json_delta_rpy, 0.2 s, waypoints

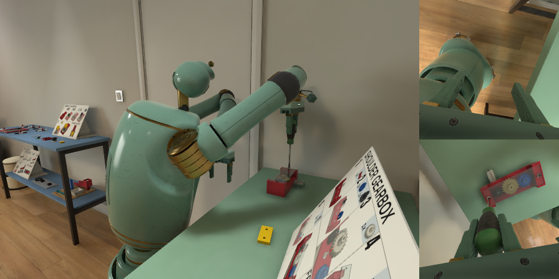R 591 -35 219, 0 -1 -100, -89 -46 0, 29. L 308 36 30, -1 1 -100, 63 -78 -1, 75. Base. Camera 12 -831 399, 27 94 -22, 96 -28 -2

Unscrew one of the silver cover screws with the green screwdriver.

{"right": {"position": {"x": 0.6, "y": 0.0, "z": -2.7}, "rotation": {"roll": -0.5, "pitch": 0.1, "yaw": 30.5}, "grip": 0.18}, "left": {"position": {"x": 0.5, "y": 0.1, "z": -0.1}}}
